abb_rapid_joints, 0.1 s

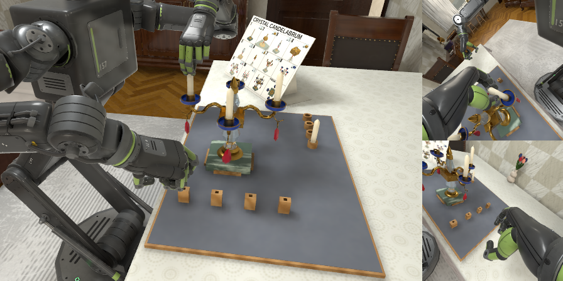R joints 39 90 -36 108 118 -57 -19, 410 -345 217, -8 26 -96, 83 56 9, 26, tips 16 18 106, 16 75 107, 6 43 74, -10 40 66, -22 39 60. L joints 78 30 -53 119 99 -85 -1, 328 9 298, -2 -1 -100, 1 100 -1, 8, tips 15 -34 124, 23 -60 125, 6 -55 125, -10 -43 56, -22 -42 51. Torso joints 393. Base. Camera 624 -777 616, -24 80 -54, 95 30 1
T_ROB_R: MoveAbsJ [39.0,89.7,-36.3,107.9,117.9,-56.7,-19.2], vmax, fine, tool0;
T_ROB_R: g_MoveTo 26.0;
T_ROB_R: Set_thumb [16.3,18.3,106.3];
T_ROB_R: Set_index [16.3,75.1,107.4];
T_ROB_R: Set_middle [6.3,43.5,73.9];
T_ROB_R: Set_ring [-9.6,40.2,65.9];
T_ROB_R: Set_little [-21.5,39.1,59.7];
T_ROB_L: MoveAbsJ [78.3,29.6,-52.7,119.4,99.1,-84.7,-1.4], vmax, fine, tool0;
T_ROB_L: g_MoveTo 8.4;
T_ROB_L: Set_thumb [14.7,-34.4,124.1];
T_ROB_L: Set_index [23.2,-60.1,125.1];
T_ROB_L: Set_middle [5.9,-55.5,125.1];
T_ROB_L: Set_ring [-10.1,-42.9,55.8];
T_ROB_L: Set_little [-22.3,-42.1,51.1];
Set_torso [392.6];
Set_base [0.0,0.0,0.0];

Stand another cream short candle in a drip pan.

T_ROB_R: g_MoveTo 26.3;
T_ROB_R: Set_thumb [16.3,18.4,106.3];
T_ROB_R: Set_middle [6.3,43.4,73.8];
T_ROB_R: Set_ring [-9.6,40.3,65.5];
T_ROB_R: Set_little [-21.4,39.1,59.8];
T_ROB_L: MoveAbsJ [77.9,29.9,-52.8,119.6,98.8,-84.5,-1.7], vmax, fine, tool0;
T_ROB_L: g_MoveTo 0.0;
T_ROB_L: Set_thumb [14.4,-42.4,121.8];
T_ROB_L: Set_index [22.4,-55.7,123.8];
T_ROB_L: Set_middle [5.8,-52.2,123.9];
T_ROB_L: Set_ring [-10.2,-43.2,56.2];
T_ROB_L: Set_little [-22.0,-42.2,51.2];
Set_base [0.0,0.1,0.0];
